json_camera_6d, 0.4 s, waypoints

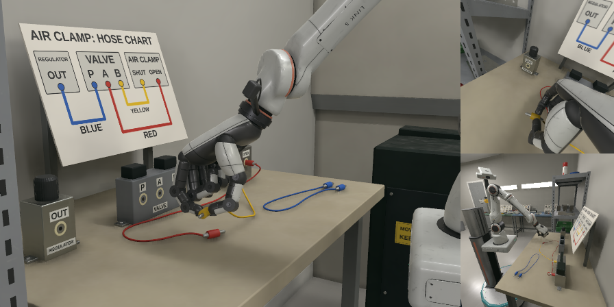R -43 115 871, -3 99 -13, -91 3 41, 1, tips 24 50 154, 27 80 156, 9 64 89, -14 61 79, -31 60 72. Base. Camera 338, 0 -98 -19
{"arm": {"position": [-0.043, 0.115, 0.871], "rotation": [-0.406, -0.126, -0.905, -0.913, 0.028, 0.406], "gripper": 0.001, "thumb": [0.024, 0.050, 0.154], "index": [0.027, 0.080, 0.156], "middle": [0.009, 0.064, 0.089], "ring": [-0.014, 0.061, 0.079], "little": [-0.031, 0.060, 0.072]}, "base": [0.000, 0.000, 0.000]}

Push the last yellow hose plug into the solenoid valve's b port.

{"arm": {"position": [-0.041, 0.099, 0.883], "rotation": [-0.539, -0.138, -0.831, -0.842, 0.075, 0.534], "gripper": 0.000, "thumb": [0.027, 0.067, 0.146], "index": [0.029, 0.063, 0.147], "middle": [0.009, 0.064, 0.089], "ring": [-0.015, 0.061, 0.079], "little": [-0.031, 0.059, 0.072]}, "base": [0.000, 0.000, 0.000]}
